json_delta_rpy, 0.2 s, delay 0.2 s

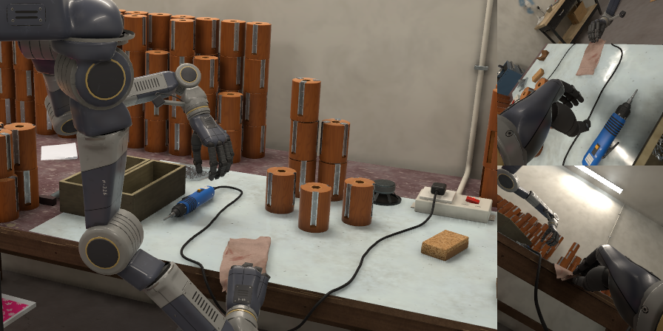R 407 -93 3, 47 81 -34, 17 30 94, 0, tips 15 38 126, 22 53 126, 4 50 127, -12 47 122, -28 49 109. L 470 294 112, 0 0 -100, -29 96 0, 40, tips 15 -19 125, 21 -74 126, 4 -74 125, -12 -75 122, -28 -77 109. Camera -196 -1437 718, 39 87 -30, 92 -40 4

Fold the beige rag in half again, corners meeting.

{"right": {"position": {"x": 2.1, "y": 3.3, "z": 10.3}, "rotation": {"roll": -5.4, "pitch": 3.0, "yaw": 0.3}, "thumb": {"thumb_x": 0.0, "thumb_y": 1.8, "thumb_z": -0.1}, "index": {"index_x": -0.6, "index_y": -0.9, "index_z": -0.7}}}
